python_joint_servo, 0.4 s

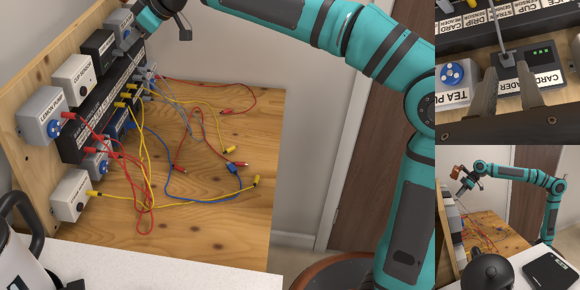R joints 48 0 86 22 54 -33, 607 -496 300, 65 -25 -72, 36 93 0, 24. Camera 555 428 738, -13 -75 -65, -98 18 -1
arm.servo_j([0.831, 0.004, 1.505, 0.390, 0.951, -0.580])
arm.gripper.move(0.024)

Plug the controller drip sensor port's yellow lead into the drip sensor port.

arm.servo_j([0.837, -0.004, 1.502, 0.391, 0.964, -0.581])
